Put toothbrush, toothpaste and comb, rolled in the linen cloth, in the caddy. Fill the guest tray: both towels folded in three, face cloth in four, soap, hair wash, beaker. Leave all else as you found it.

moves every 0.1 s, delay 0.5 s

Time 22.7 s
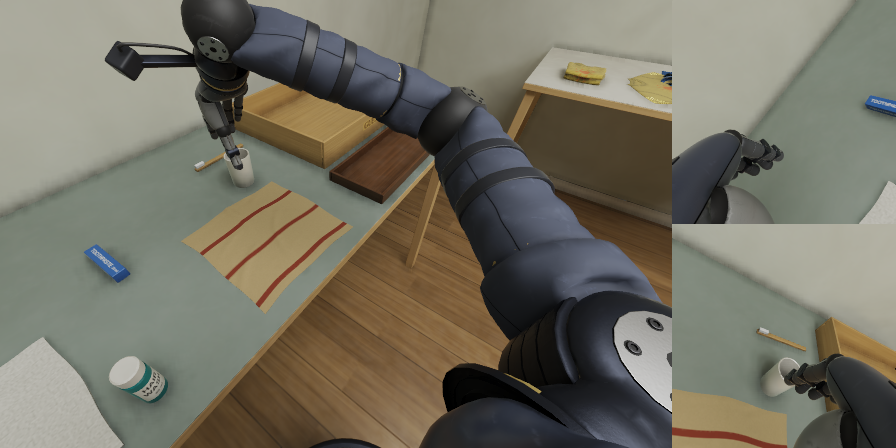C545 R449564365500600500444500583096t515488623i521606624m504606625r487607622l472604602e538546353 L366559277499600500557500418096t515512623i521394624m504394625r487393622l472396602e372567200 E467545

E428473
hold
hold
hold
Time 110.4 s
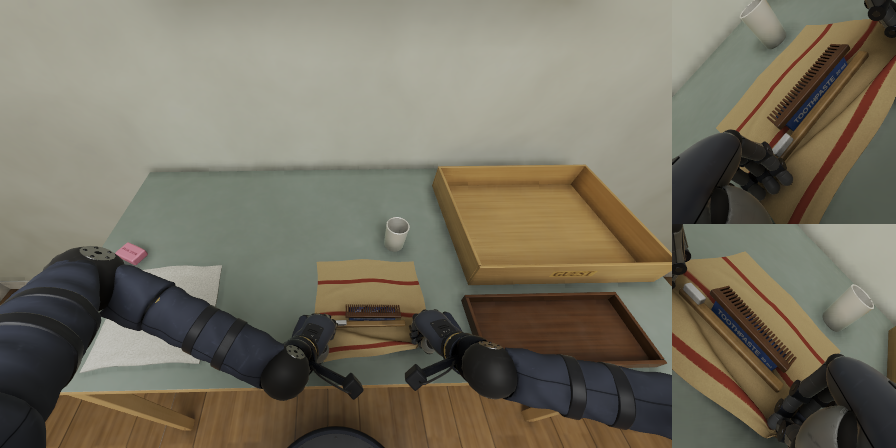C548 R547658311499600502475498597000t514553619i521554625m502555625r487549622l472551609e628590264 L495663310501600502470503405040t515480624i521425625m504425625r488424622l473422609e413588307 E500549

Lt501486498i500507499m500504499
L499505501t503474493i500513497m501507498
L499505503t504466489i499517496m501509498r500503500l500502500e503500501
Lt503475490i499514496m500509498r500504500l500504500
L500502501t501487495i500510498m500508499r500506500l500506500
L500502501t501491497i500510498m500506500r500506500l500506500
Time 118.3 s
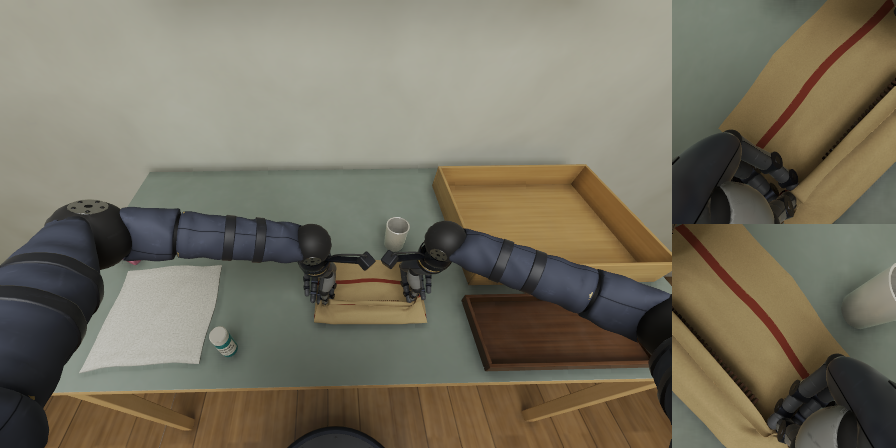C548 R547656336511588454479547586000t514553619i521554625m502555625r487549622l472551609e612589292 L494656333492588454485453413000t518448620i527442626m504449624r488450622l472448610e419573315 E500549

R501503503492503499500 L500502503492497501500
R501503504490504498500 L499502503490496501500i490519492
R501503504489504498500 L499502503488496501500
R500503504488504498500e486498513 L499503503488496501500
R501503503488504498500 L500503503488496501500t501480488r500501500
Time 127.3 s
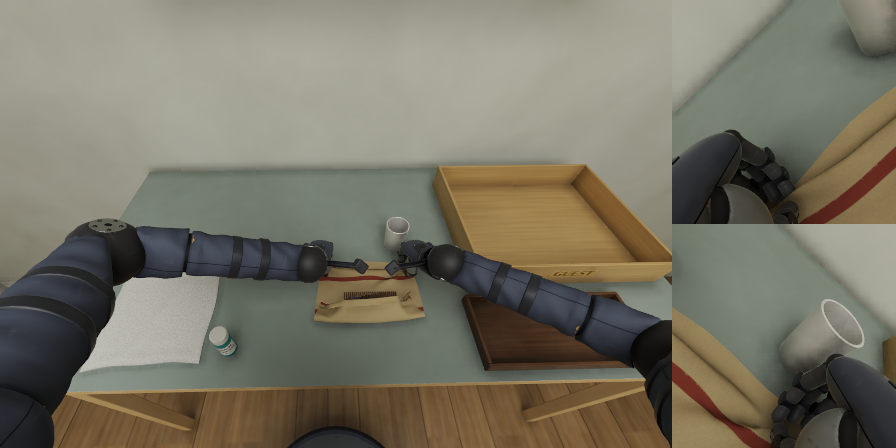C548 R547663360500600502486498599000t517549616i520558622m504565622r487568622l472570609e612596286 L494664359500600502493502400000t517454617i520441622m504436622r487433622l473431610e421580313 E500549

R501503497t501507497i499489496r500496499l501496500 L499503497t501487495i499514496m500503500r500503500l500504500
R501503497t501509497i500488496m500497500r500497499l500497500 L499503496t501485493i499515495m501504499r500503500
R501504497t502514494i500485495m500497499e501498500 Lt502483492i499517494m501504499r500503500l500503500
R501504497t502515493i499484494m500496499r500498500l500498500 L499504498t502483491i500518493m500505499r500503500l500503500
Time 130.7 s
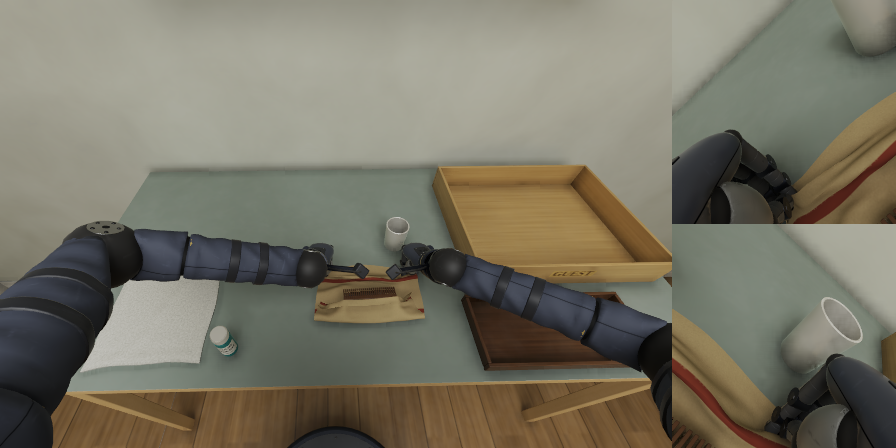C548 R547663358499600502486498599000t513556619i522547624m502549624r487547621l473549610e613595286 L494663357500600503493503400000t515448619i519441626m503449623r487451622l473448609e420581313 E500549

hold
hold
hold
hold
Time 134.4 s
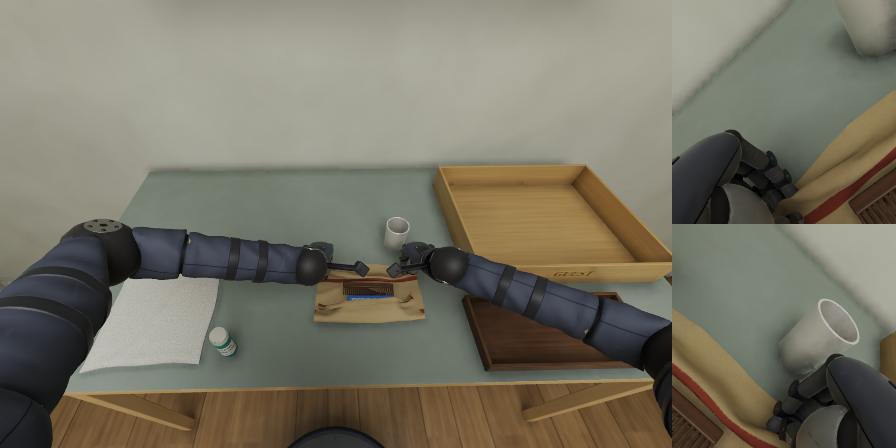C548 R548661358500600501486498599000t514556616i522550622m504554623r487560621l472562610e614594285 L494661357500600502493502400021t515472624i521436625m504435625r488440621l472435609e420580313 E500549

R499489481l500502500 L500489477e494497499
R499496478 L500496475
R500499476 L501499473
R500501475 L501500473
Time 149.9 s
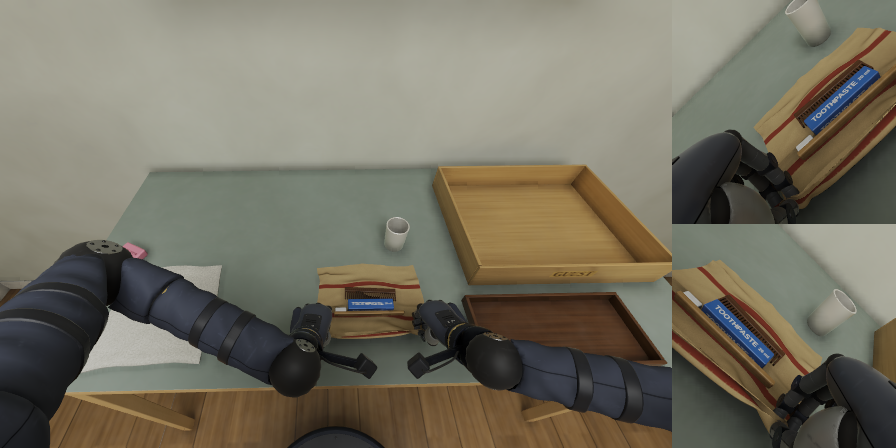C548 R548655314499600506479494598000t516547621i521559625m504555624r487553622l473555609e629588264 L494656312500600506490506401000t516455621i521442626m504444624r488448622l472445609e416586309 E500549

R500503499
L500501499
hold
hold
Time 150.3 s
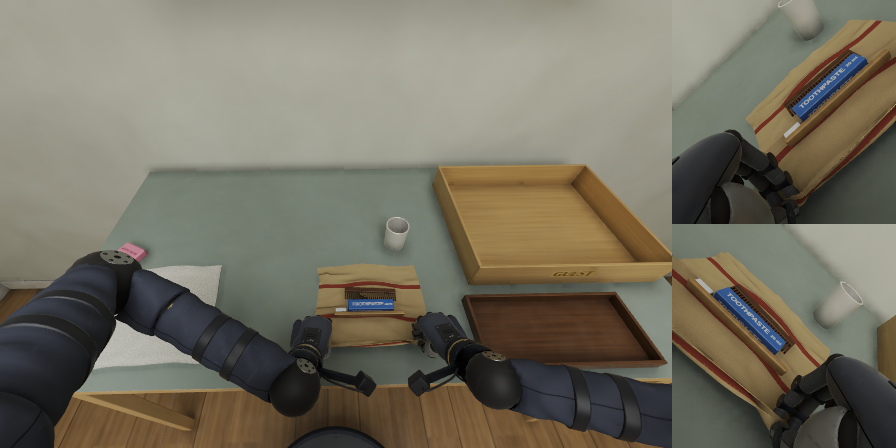C548 R548660311498600508479492597000t516547621i521559625m504555624r487553622l473555609e629590261 L494661309500600508490508401000t516455621i521442626m504444624r488448622l472445609e418591307 E500549

hold
Rt500504498i500493497m501500499r500503500l500503500 Lt501494498i499508497m500501499r500497500l500497500
Rt499492502i500500499m500505500r500508500l500507500 Lt500507501i500500499m500496500r500491500l500493500
Rt499484503i500504500m500509501r500509500l499510500 Lt499515503i500495500m500492501r500492499l500489500
Rt499483504i500506501m500508502r500509500l500509500 Lt499517503i500493500m500492501r500491500
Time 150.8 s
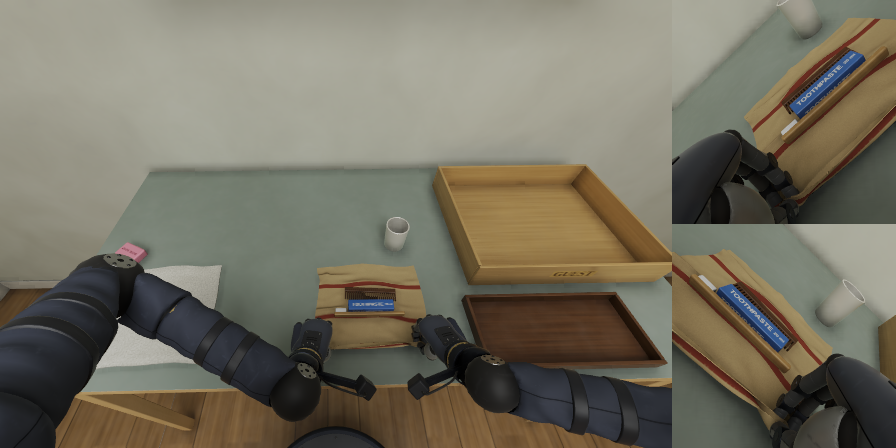C548 R548661311498600508479492597000t516547621i521559625m504555624r487553622l473555609e629590260 L494662308500600509490509401000t516455621i521442626m504444624r488448622l472445609e418592306 E500549

Ri500505501m500505501 Lm500495501r500494500l501494500
Lt500504500i500498500m500499500
Rt500499500
hold
hold
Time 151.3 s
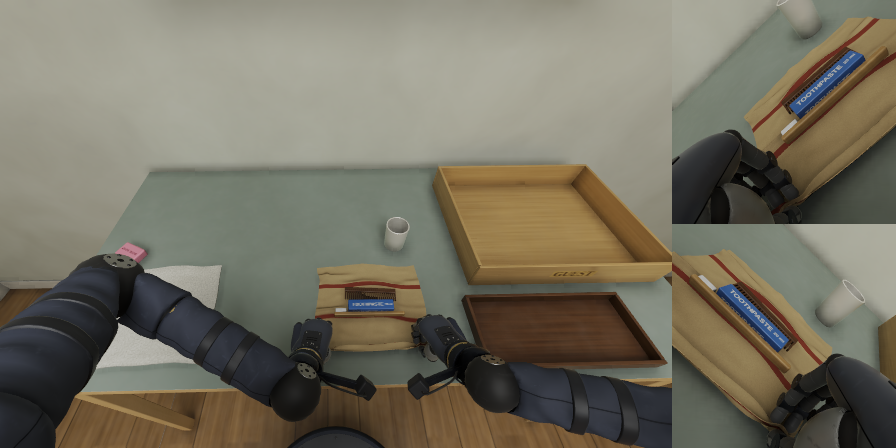C548 R548661311498600508479492597014t515534624i521562625m504563625r487562621l472564609e629590260 L494662308500600509490509401014t515467624i521438625m504437625r488439621l472435609e418592306 E500549

hold
R500500497 L500500498
R500500494499500500500 L500500495499500500500
R500501491498500499500 L500500491497500500500
R499501488497500499500 L501500488497500501500
R499501488496500499500 L501500488496500501500e504502500
R500500489496500499500 L501500489496500500500e503500501
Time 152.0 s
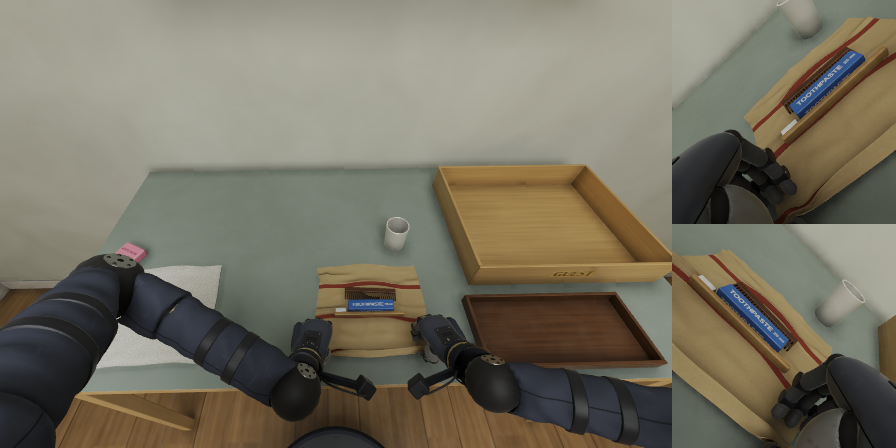C548 R548661311498600508479492597021t515529625i521564625m504565625r487565621l472567609e629590260 L494662308500600509490509401020t515471624i521436625m504436625r488435621l473433609e418592306 E500549

R500497494496500500500 L501497493496500500500
R499493497497500500500 L501493496
R499486499 L500486500
R499480501t500497500i500503500m500503500r500503500l500504500 L499481502t500503500i500497500m500497500r500497500l500497500
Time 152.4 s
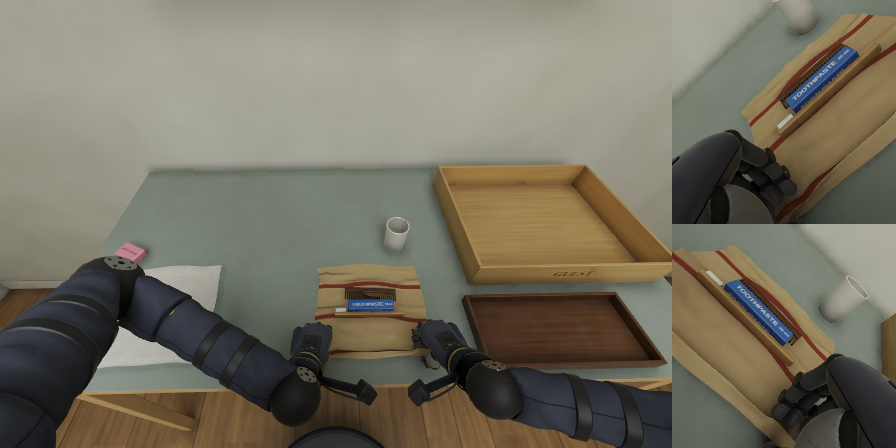C548 R548661307499600505479495598021t515529625i521564625m504565625r487565621l472567609e629590260 L494662305500600506490506401020t515471624i521436625m504436625r488435621l473433609e419593306 E500549

R499481509 L500481508
R499485518t500496500i500503500m500503500r500503500e500494513 L500484518t500505500i500495500m500496500r500496500l500496500e496484507
R500488533t500495500i500505500m500505500r500505500l500504500 L499488532t500505500i500495500m500495500r500495500l500495500e492478508
R500490544t500497500i500503500m500503500r500503500 L499490545e489476507
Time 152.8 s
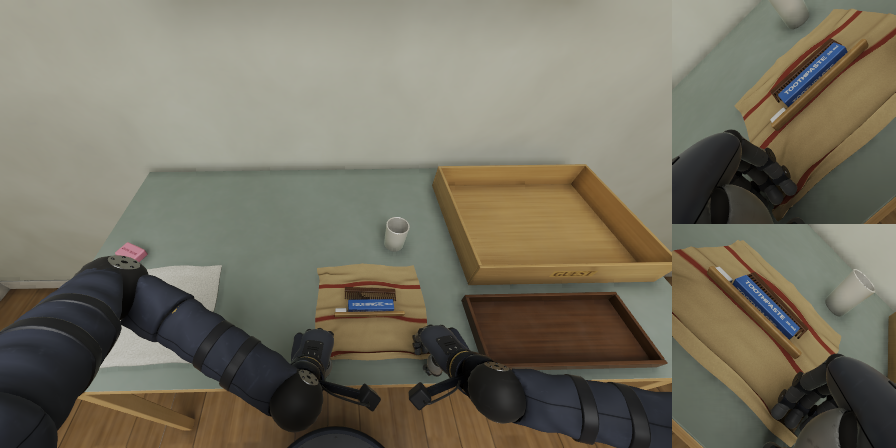C548 R548660304499600500479500598021t515529625i521564625m504565625r487565621l472567609e629589260 L495660301500600501490501400020t515471624i521436625m504436625r488435621l473433609e419593306 E500549

R499493548t500495500i500506500m500506500r500506500l500506500 L499493549t500505500i500495500m500495500r500495500l500495500e490479506
R499495547500501500500t500496500 L500496548m500496500e494483505
R499499543501502500500 L501499545500499500500e498488504
R500502540501502500500 L501501542r500499500e502491504
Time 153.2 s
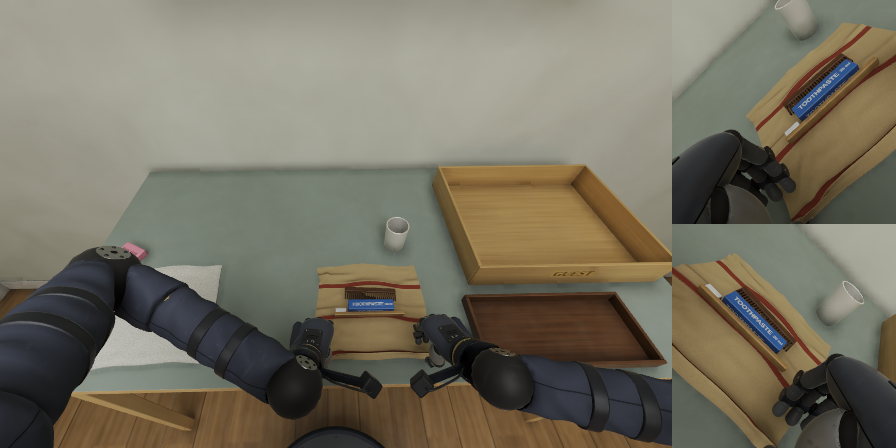C548 R548652309500600500479500598027t515526625i521568625m504568625r487568622l472570609e629586265 L495652307500600501490501400028t515475624i521432625m504432625r488431621l473429609e417585310 E500549

R500505538501503500500 L501505540501499500500e503495503
R500506536501503500500 L500507538501498500500e505497503
R499508532501503500500 L499508534e505500502
R499508528 L499508529501499499500e505501502
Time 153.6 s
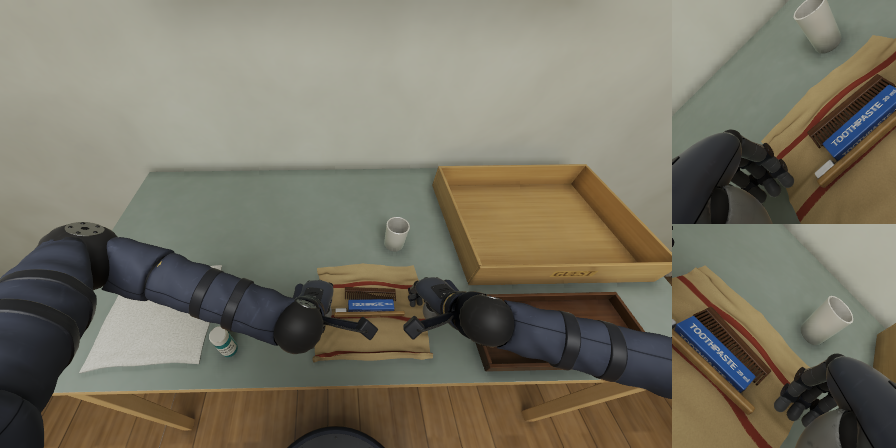C548 R547649329500600499480500598039t515520625i521574625m504574625r487575622l472576609e625588274 L494650327499600500490500400039t515480624i521426625m504426625r488426622l473424610e414578311 E500549

R500507521501501500500 L500506521
R500504515501501500500 L500504514501499500500
R500502507 L500502506
L500501501501500500500
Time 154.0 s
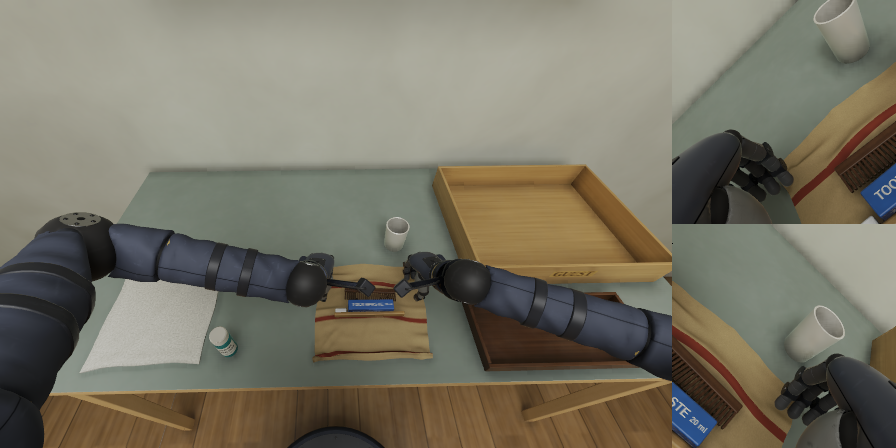C548 R547652346500600500484500599040t515520625i521574625m504575625r487575622l472577609e619590281 L494652345499600501493501400040t515480624i521426625m504425625r488425622l473424610e416576313 E500549

hold
hold
R500502501500499500500 L499502502500501500500t500499500
R501504503500498500500t500501500i500499500m500499500r500499500l500499500 L499504503500503500500t500500501r500501500l500501500
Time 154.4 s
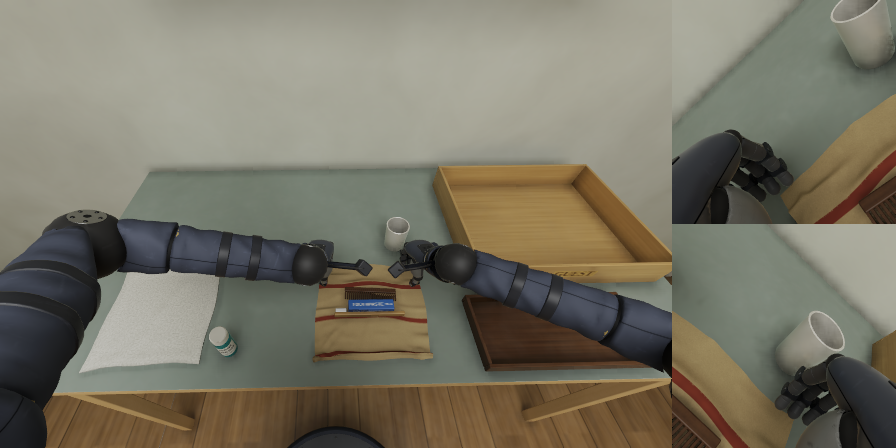C548 R547654354500600501485499599040t515520625i521574625m504575625r487575622l472577609e616592284 L494654353499600501494501400040t515480624i521426625m504425625r488425622l473424610e418576313 E500549

R501507505500495500500 L498507505500505500500t500495500i500503500m500501500
R501509506501493500500t500502500i500500501r500498500l500498500 L497509507500506500500t500499500i500502500m500502500r500502500
R502511506501493500500t500506499i500498500m500499500 L498510507500507500500t500495499i500503500l500501500
R501511505500493500500t500501500m500499500 L499510504501508500500t500501500i499500500
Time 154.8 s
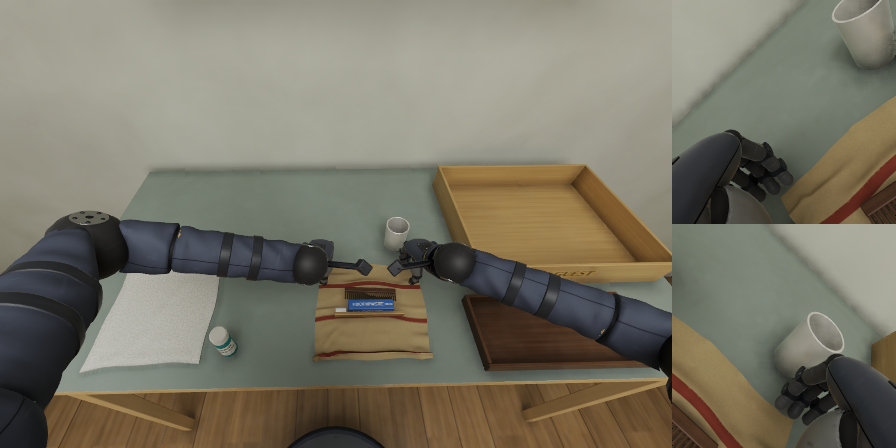C548 R547654354500600501485499599040t515520625i521574625m504575625r487575622l472577609e616592285 L494655353500600502493502400040t515480624i521426625m504425625r488425622l473424609e417577313 E500549

R501509502500495500500m500499500 L500510502i500499500
R501508500 L500509501i500499500
R500507499 L501507500
R500506500t500499500 L500505500
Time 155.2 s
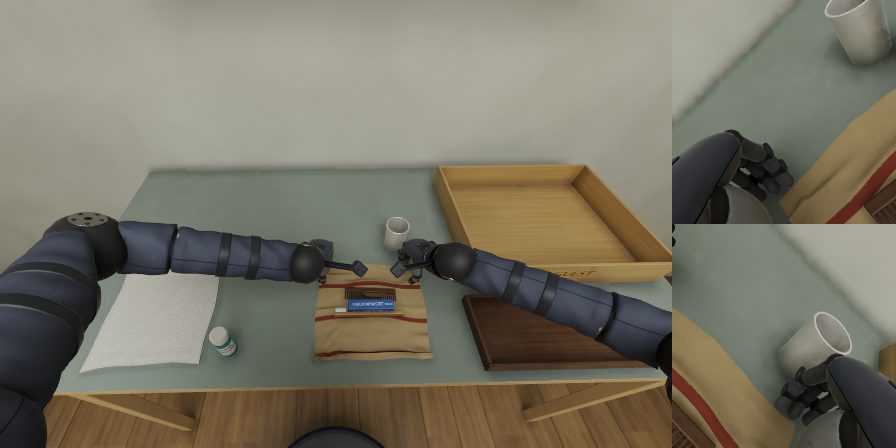C548 R547658357500600502478498597038t515521625i521574626m504574625r487574622l472575609e616592285 L493658356499600502486502401035t515478624i521428625m504427625r488427621l473424609e417577313 E500549

R500504500 L500504500
R501504499 L500503500e501498501
hold
R501504500
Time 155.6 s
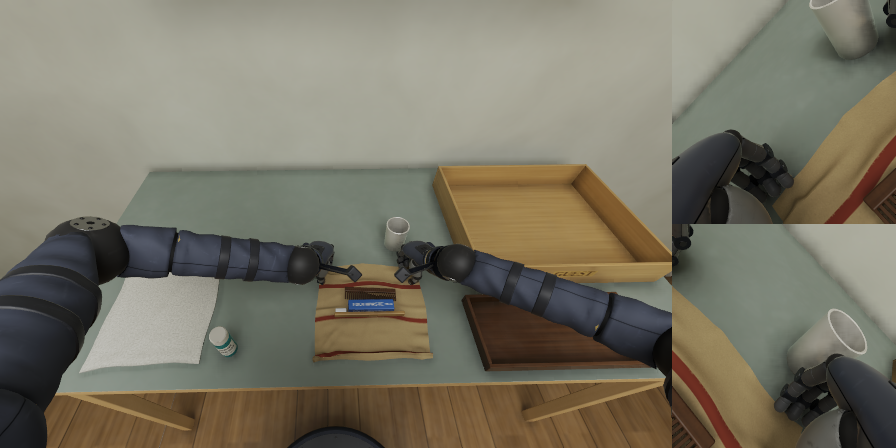C548 R548662357500600502472498596035t515522624i521572625m504573625r487573622l472575609e615593285 L493662357500600503480502402036t515478624i521428625m504427625r488427621l473425609e417579312 E500549

L499503500
Lt500501501
Rr500497500l500497500 Lr500503500l500503500
R501504499t501507499i500496499m500498499r500494500l500494500 Lt501493499i500504499m500502499r500506500l500506500
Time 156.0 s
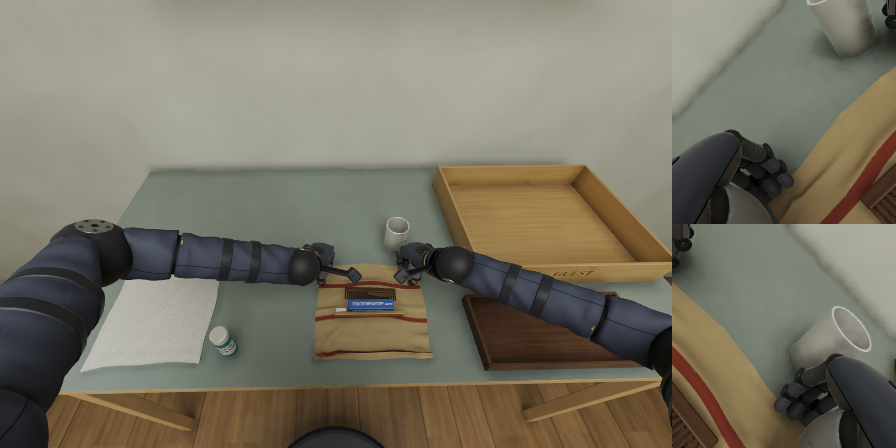C548 R548663358500600502472498596035t515522624i521572625m504573625r487573622l472575609e615593285 L493663357500600503480503402035t515478624i521428625m504427625r488427621l473425609e418579313 E500549

R501504498t501515497i500492499m500496499 L499504499t501485497i500509499m500505499
R501504498t502521495i500489498m500494499 Lt502479494i500511498m500506499l500504500
R501503499t502518495i500491498m500495499r500497500l500498500 L499503499t502483495i500509498m500506499r500502500l500503500
R502503498t501511496i500493498m500494499r500496500l500496500 L499502498t501489496i500507498m500505499r500504500l500504500
R502502497t500506498i500495499m500495499r500495500l500495500 Lt500495499i500505499m500504500r500504500l500504500
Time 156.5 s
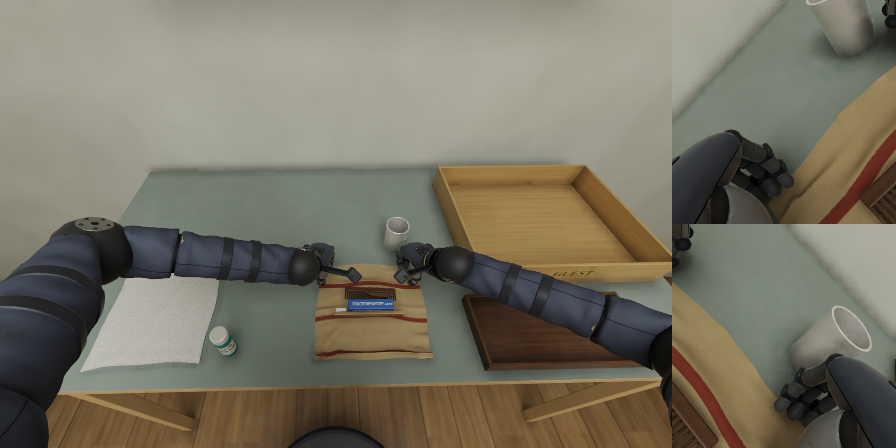C548 R548663358500600502472498596034t515523624i521571625m504572625r487570622l472572609e615593285 L493663357500600503480503402034t515477624i521428625m504428625r488430622l472428610e418579313 E500549

Rt500503500 L499501498t500497500m500503500r500504500l500503500
R501501498t500503500i500496499m500498500r500497500l501497500 L499501498t500497500i500504500m500503500r500503500l500503500
R501501498t500504499i499495499m500498500r500498500l500497500 L499501498t500496499m500503500r500503500l500503500
R501501498t500504499i499494499m500497500r500497500 L499501498t500495499i499505499m500503500r500503500l500503500
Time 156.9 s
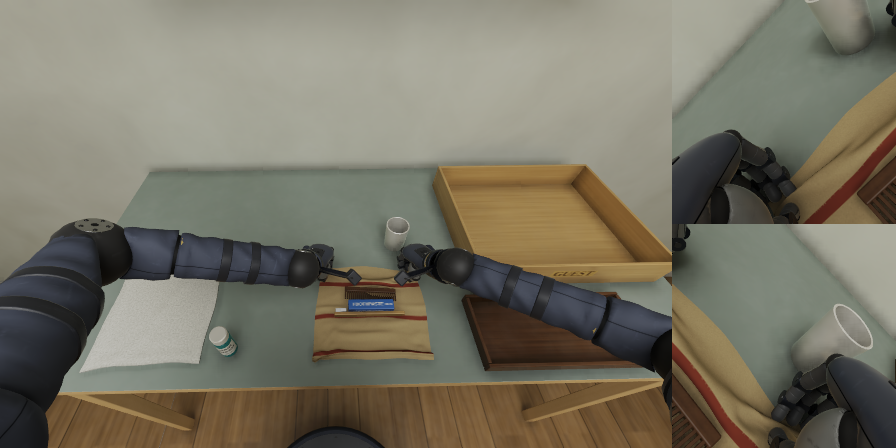C548 R548663357499600502472498596004t517544619i521560623m504565623r487565622l472568609e616593284 L493664356500600503480503402003t517456619i521440623m504435623r488435621l472433610e417579312 E500549

R501501498t500504499l500498500 L499501497499500500500i499506498m500503500r500503500l500503500
R501502497t501505498i500493498m500498500r500498500l500498500 L499502497t501494498i499507498m500503500r500503500l500503500
R501502497t501506498i500492498m500498500r500498500l500498500 L499502498t501494498i500508498m500503500
R501502497r500498500l500498500 L498502498r500502500l500502500
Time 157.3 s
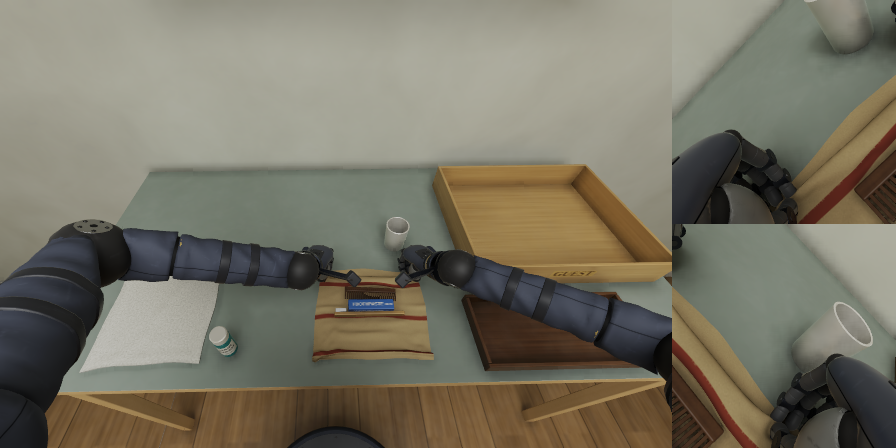C548 R548663356499600502472498596000t517546619i521559623m504561623r487561622l472563609e616593284 L493664355500600503480503402000t517455619i521442624m504439623r488439622l472437610e417580312 E500549

R502502497t500507498m500498500 L498502498t501493498i500509498m500502500r500502500
Ri499491497m500498500r500498500l500498500 L498502498t501492497r500502500l500502500
Rt500508497 Li499510497m500502500r500502500
Ri499490497m500498500r500498500l500498500 Lt501491496m501503499r500502500l500502500
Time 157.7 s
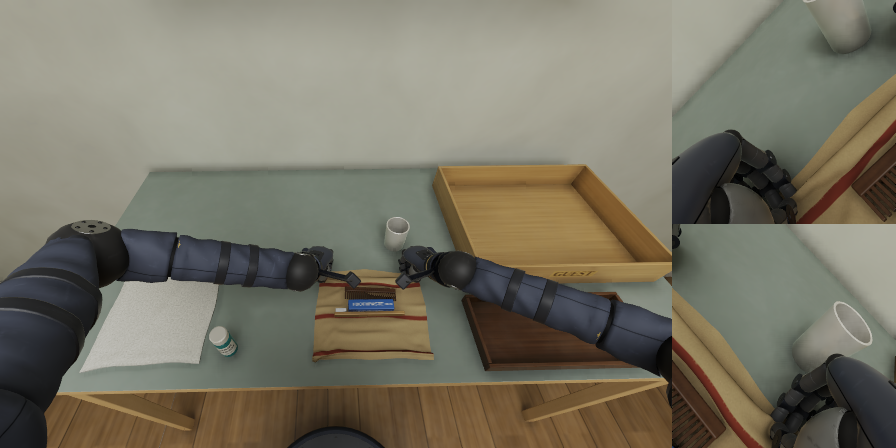C548 R548663355499600502472498596000t517545620i521559624m504558623r487558622l472560609e616593283 L493663354500600503480503402000t516454620i521442624m504443623r488443622l472441610e416580312 E500549

Rt501508497
Lt501490496i499510496l501502500
Rt501509496i500489496m500499500r500499500l501499500 Lr500501500
hold
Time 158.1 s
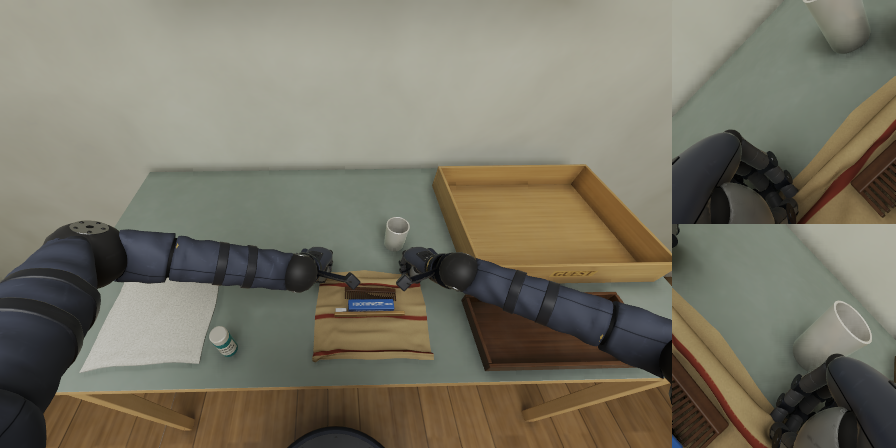C548 R548663355499600502472498596000t516546620i521559624m504556623r487556622l472558609e617593283 L493663354500600503480503402000t517454621i521442625m504445624r488445622l472443610e416580312 E500549

Rr500499500 Li499511496
Rm500499500l500499500
L499502500
R501501499 L499500500
R500498499 L499498500
R500494500r500499500 L500494500
R500490501 L501489499
R499487499t501509497 L501487499
R499486498 L500487498
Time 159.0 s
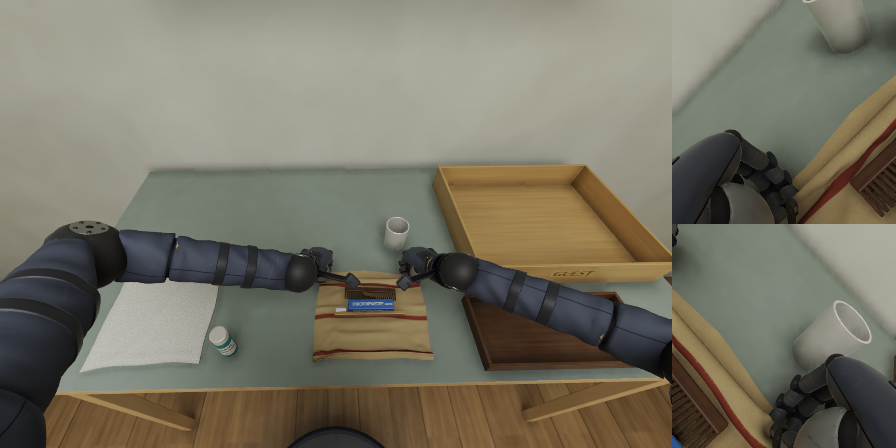C548 R548663354499600502472498596000t516547620i522559625m504554623r487554622l473555609e617593283 L493663353500600502480502402000t517454621i521442625m505445623r488447622l473445610e416579312 E500549

R500486497501501501500i498488496 L500487496501499500500
R500487496502501501500t501509496m500499500l500499500 L500487494502499500500e498494501
R501488493502501500500i499487496r500499500 L500488493502499499500e497493501
R501488491502502500500t502510496 L500489491502499499500
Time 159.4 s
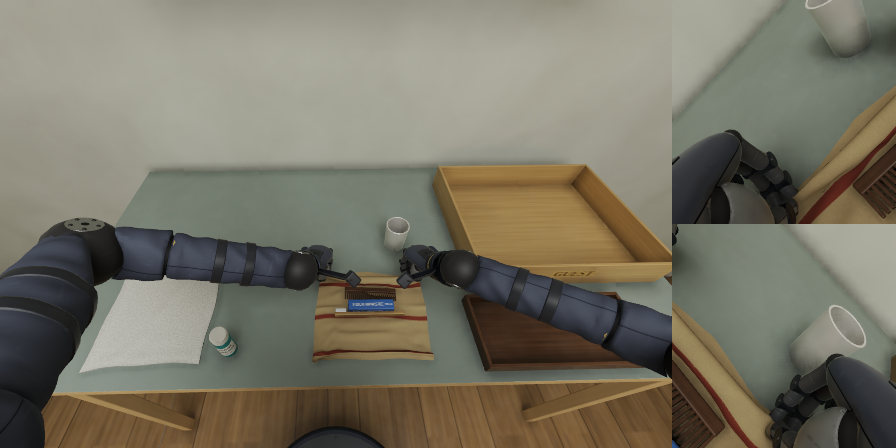C548 R548659354500600502472498596000t516547620i522559625m504554623r487553622l473555609e618591283 L493659353500600502480502402000t516454621i521442625m505445623r488447622l473445610e415578312 E500549

R500489490502502501500m500498500l500499500 L500490490502498500500
R500490490502502501500t501511495i499487495r500499500 L500490490502498500500
R500492490503501501500 L500492489503498500500
R500493489503501500500l500499500e506496493 L500493488503499499500
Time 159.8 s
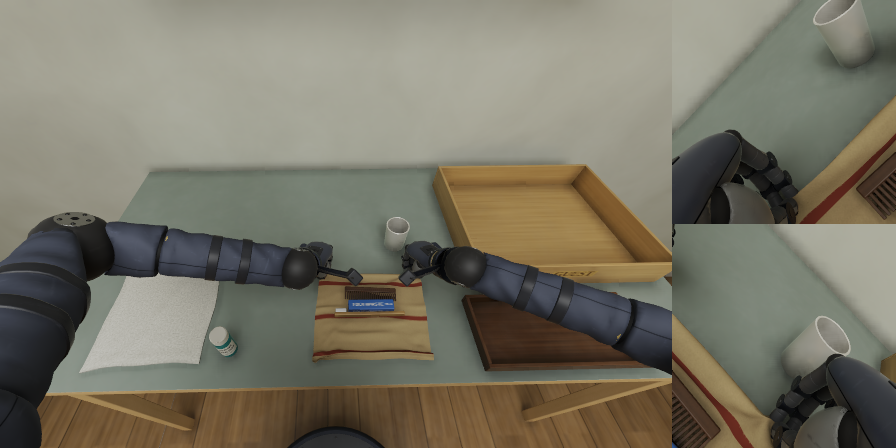C548 R548654352499600504474496596000t516547621i521559625m504553623r487553622l472555609e620590281 L493654351500600505481505402000t516454621i521442625m505445623r488447622l473445610e413575312 E500549

R500494487503502500500e506496493 L501493487503499499500
R500494486503502501500i498486495 L500494486503498500500
R500496485503501501500 L500496485503498500500
R501496488502501501500 L500498487
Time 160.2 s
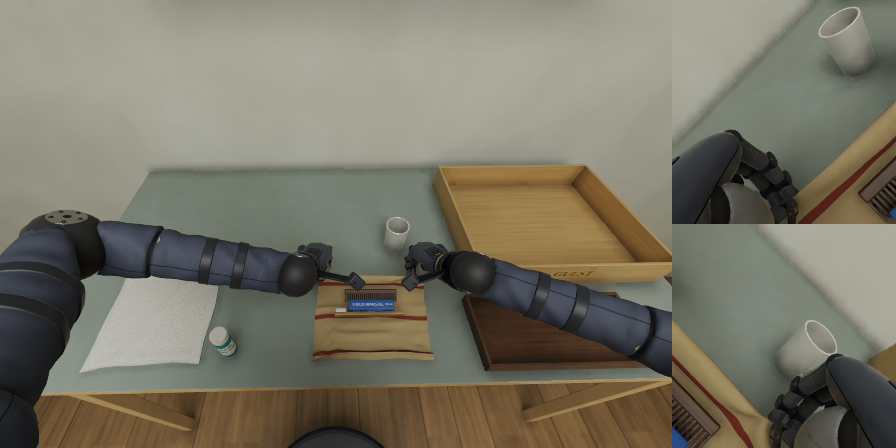C548 R548649348498600508476492597000t516547621i522558626m504552624r487551622l472554609e623589278 L493650347500600508484508402000t516454621i521442625m505445623r488447622l473445610e412575311 E500549

R500498493501501500500 L500499493501500500500
Rt502512495m500499499
hold
Rr500499500
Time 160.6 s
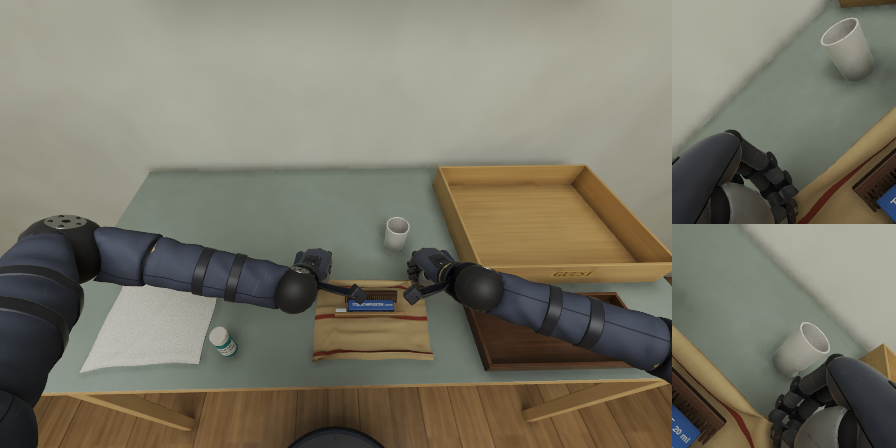C548 R548647342497599512479487597000t515547621i521558626m504552624r487551622l472553609e625588274 L493647341501599513487513402000t516454621i521442625m505445623r488447622l473445610e411577311 E500549

Ri500486495
hold
hold
hold
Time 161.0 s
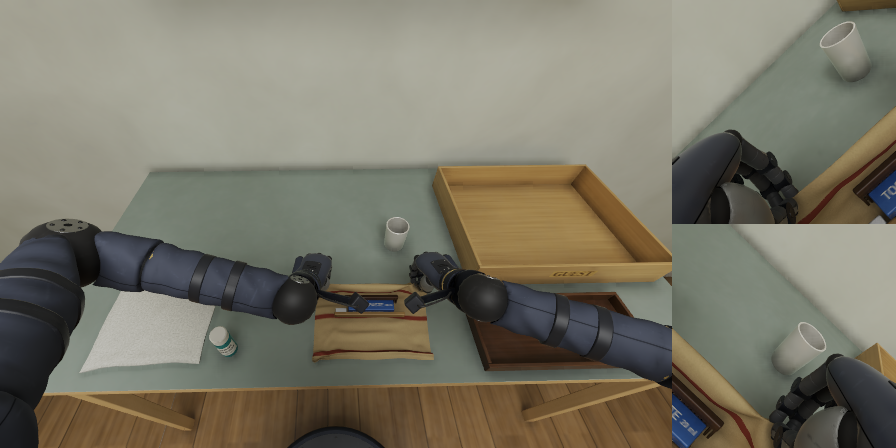C548 R548646341497599514479486597000t515547621i520558626m504552623r487551622l472553609e626588273 L493647339501599514487514402000t516454621i521442625m505445623r488447622l473445610e411577310 E500549

Rl500499500
Rm501498500
hold
hold
hold
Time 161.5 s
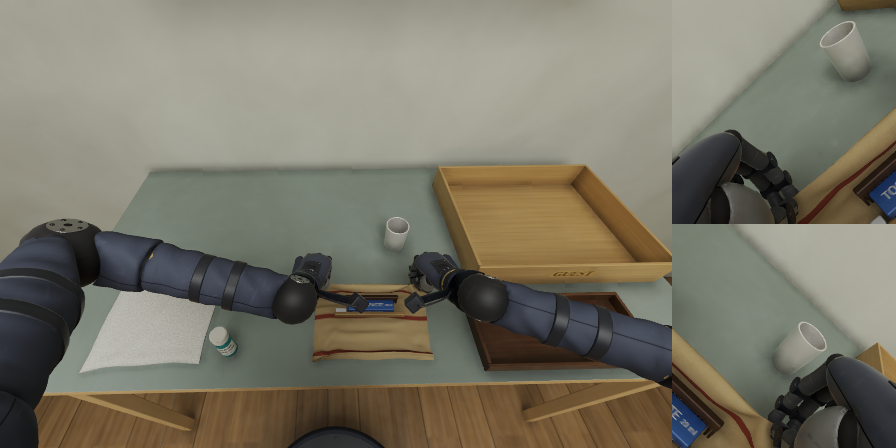C548 R548646341497599513479486597000t516547621i522558626m504552623r487550622l472553609e626588273 L493647339501599514487514402000t516454621i521442625m505445623r488447622l473445610e411577310 E500549

hold
Rt502512495
hold
hold
Ri498485495r500499500
hold
hold
Rt502513494i499485494m500498499l500499500
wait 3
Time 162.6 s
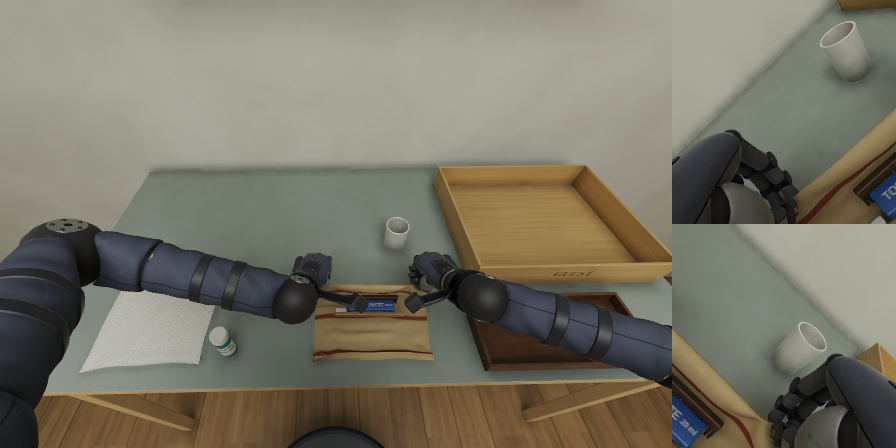C548 R548646341497599513479486597000t515548621i521558626m505551624r487550622l472552609e626588273 L493647339501599514487514402000t516454621i521442625m505445623r488447622l473445610e411577310 E500549

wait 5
R501502493502500501500 L500502493502500499500
R501504487504500501500 L500503487504500499500
R501506485505500501500 L500505484505500500500e503509498
R501506487505500501500 L501506485505500500500e505508499
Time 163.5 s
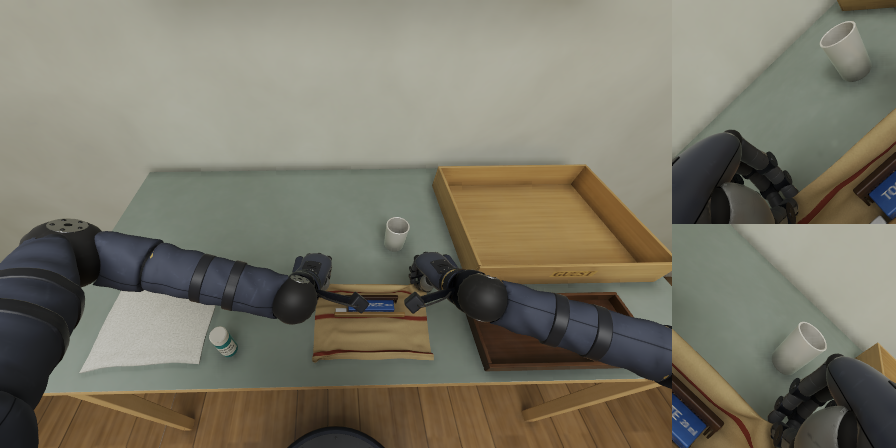C548 R548646341497599513479486597000t515548621i522558626m505551624r487549622l472551609e626588273 L493647339501599514487514402000t516454621i521442625m505445623r488447622l473445610e411577310 E500549

R501507488504500501500 L500507487505500499500
R501508489504500501500 L500507489504500499500
R500509489504500500500 L499509489504499499500
R500510489504500500500 L499510489504500499500
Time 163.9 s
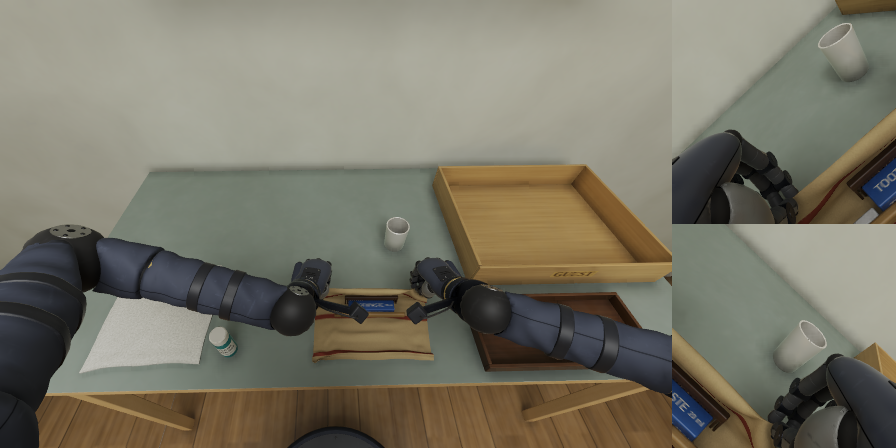C548 R549648337496598518479481596000t515548621i522558626m505551624r487549622l472551609e627588269 L493648335502598519487519403000t516454621i521442625m505445623r488447622l473445610e411580309 E500549

R499511489504500501500 L499511490504500500500
R499512490503500501500 L500511491503500500500
R500513493503500501500 L500513492503500500500
R501513495503500501500 L500513494503500499500e505509497
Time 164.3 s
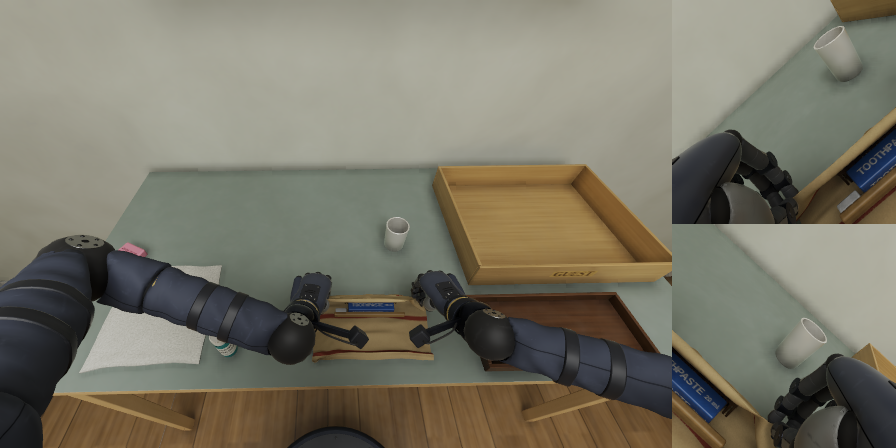C548 R549651332495597524480476595000t515548621i522558626m505551624r487549622l472551609e628589265 L494651331503597524487524404000t516454621i521442625m505445623r488447622l473445610e412583308 E500549

R500511495503500500500 L500512496503500499500
R500509496502500500500 L499510497502500500500
R500508498502500500500 L499507497502500500500
R500506499 L499505499
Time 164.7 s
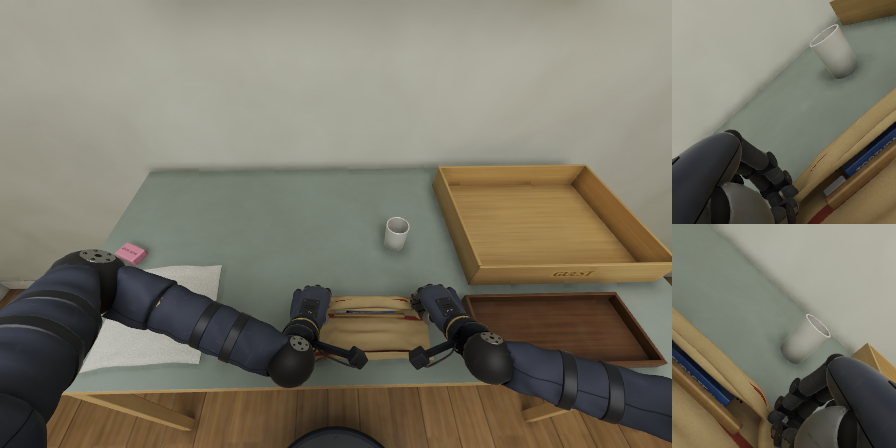C548 R549656328493595529480470593000t515548621i522558626m505551624r487549622l472551609e627592260 L494656326503595530487530406000t516454621i521442625m505445623r488447622l473445610e414590305 E500549

hold
hold
hold
Rt502510495i499487495m500499499r500501500l500501500 Lt500492497i499510497m500501500r500499500l500499500
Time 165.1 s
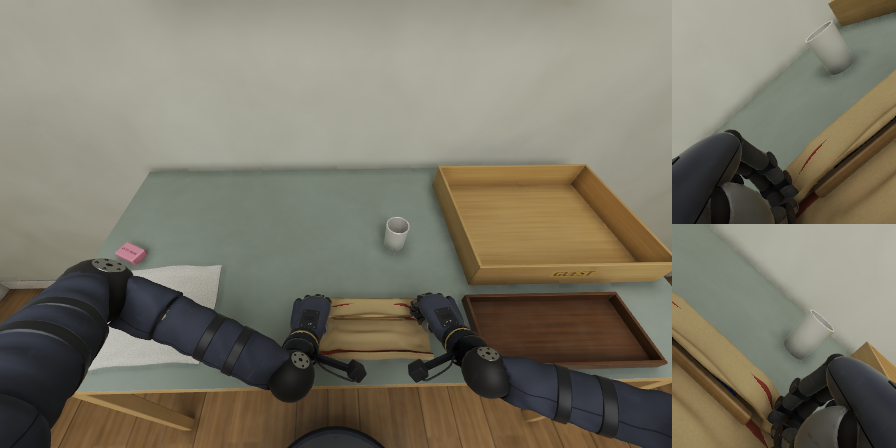C548 R549660327493594533480466592000t515548621i522558626m505551624r487549622l472551609e627595258 L494660325504594534487534407000t516454621i521442625m505445623r488447622l473445610e415593304 E500549

Rt501499499i499494497m500504500r500506500l500506500 Lt500502501i500504499m499498501r500495500l499495500
Rt500487502i499502498m500510501r501508500l500510500 Lt499512503i500497500m499493501r500491500l499492500
Rt500483503i499505499m500511501r500512500l500511500 Lt499515503i500495500m500492501r500491500l500494500
Rt499485503i500507500m500508501r500509500 Lt499514503i500493501m500494501r500494500l500493500
Ri500505501r500506500l500506500 Lt499507501i500496501r500497500
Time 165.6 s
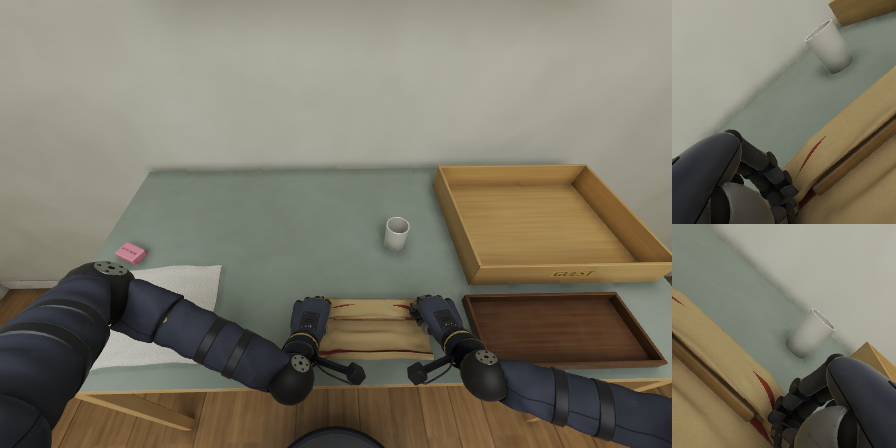C548 R549661327493594533480466592000t515548621i522558626m504551624r487550622l472551609e626595257 L494661325504594534487534407000t516454621i521442625m505445624r488447622l473445610e415593304 E500549

Rt500497501 Li500499500
hold
hold
Rt500501500
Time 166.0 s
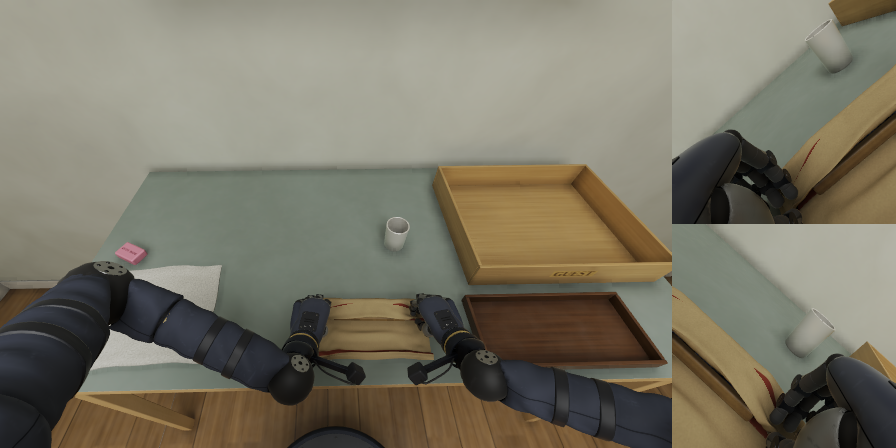C548 R549661327493594533480466592014t515533624i521562625m504562625r488561621l472562609e626595257 L493661325504594534487534407015t515467624i521438625m504437625r488437621l472437610e415593304 E500549

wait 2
R500500499499500500500 L501499498499500500500
R500499498497500500500 L501499497497500500500
R501497497496500499500 L501498496496500501500
R501496495494500499500t500498500i500501500m500502501r500502500l501502500 L500496496494500501500t500502500i500498500m500498500r500498500l501498500
R500494493492500499500 L500493494492500501500
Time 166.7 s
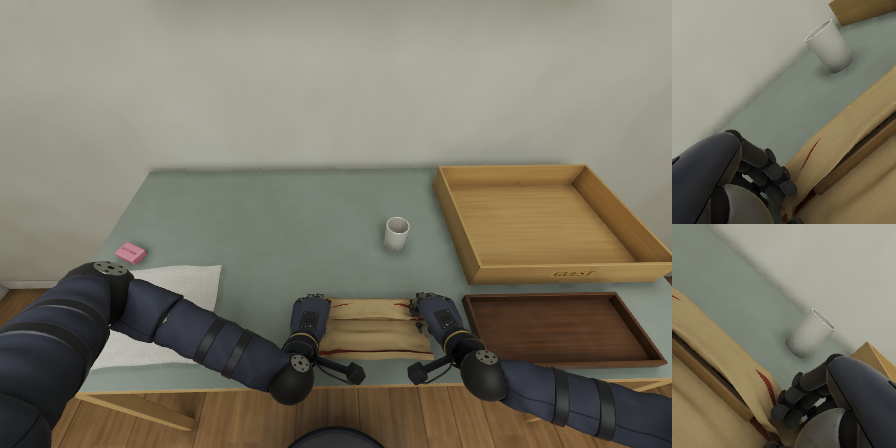C548 R549661327493594533480466592018t515530625i521564625m504563625r488564621l472566609e626595257 L493661325504594534487534407018t515470624i521437625m504437625r488436622l472434610e415593304 E500549

R499491491491499498500t500496500i500503500m500504500r500504500l500503500 L500490491491501501500t500504500i500496500m500496500r500496500l500496500
R499487490490498498500t500496500i500504500m500504500r500504500l500504500 L500488490490502502500t500504500i500496500m500496500r500496500l500496500e497487506
R498486488490497498500i500503500l500503500 L500488488490503502500i500496500m500496500e497486507
R497491484490497497500t500496500i500505500m500504500r500504500l500504500 L500491485490503502500t500504500i500496500m500496500r500496500l500496500e498490504
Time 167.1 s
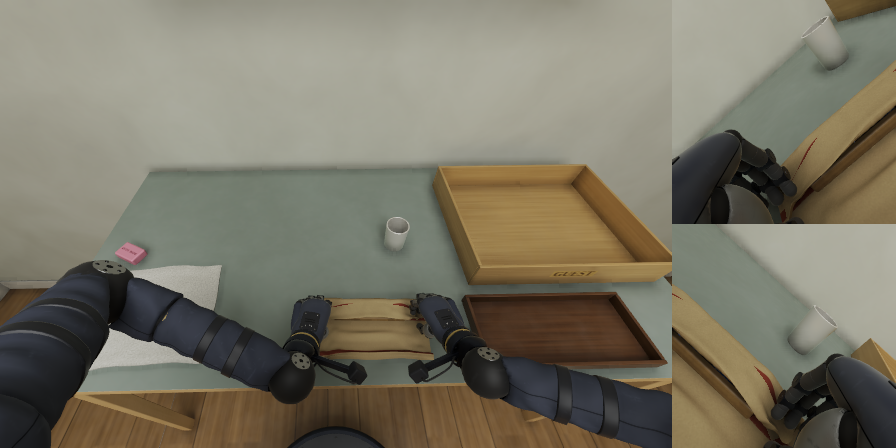C548 R549660325494596527480472594019t515530625i521564625m504564625r488564621l472566609e627593258 L494660323503596528487528405019t515470624i521436625m504436625r488436622l472434610e415592304 E500549

R497497481491497497500i500503500 L501497481491503502500t501504500i500497500m500496500e499496502
R497500481493497498500t500496500i500504500m500503500r500504500l500504500 L501500481493503501500i500497500r500497500l500497500
R498502484495498499500i500502500r500502500 L502502483495502501500
R499502490 L501501491t500501500
